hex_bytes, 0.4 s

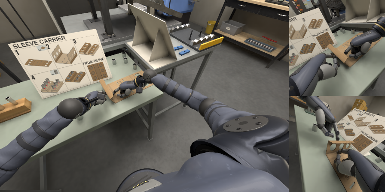R -124 543 433, -26 96 -13, -93 -21 30, 0, tips 33 78 95, 29 113 120, 6 41 64, -10 37 59, -22 37 54. L -212 499 355, 28 94 18, 28 10 -95, 0, tips 33 -78 95, 29 -110 122, 5 -40 64, -10 -38 59, -22 -37 55. Base. Camera 534, 0 77 64, 100 0 0

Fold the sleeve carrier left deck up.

800800800800800800FFF8008008007FF7C480A80080080080080080080080080085C7E48097FA7C3808FFF8008008008067F27F7800800800800800800800800800800800800
